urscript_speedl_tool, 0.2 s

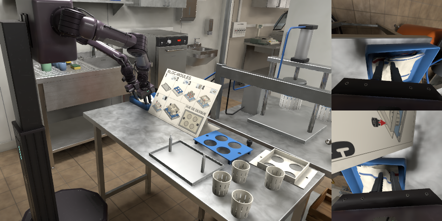R -91 608 1561, 14 94 30, -72 31 -62, 19. L -159 610 1642, 37 93 3, 72 -31 62, 19. Base. Camera 1501, 2 39 92, 100 -4 0

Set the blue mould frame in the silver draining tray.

speedl(in_tool([0.000, 0.000, 0.000, 0.00, 0.00, 0.00]), a=5) # right
rq_move(210) # right
speedl(in_tool([0.000, 0.000, 0.000, 0.00, 0.00, 0.00]), a=5) # left
rq_move(210) # left
set_base([0.000, 0.000, 0.00])
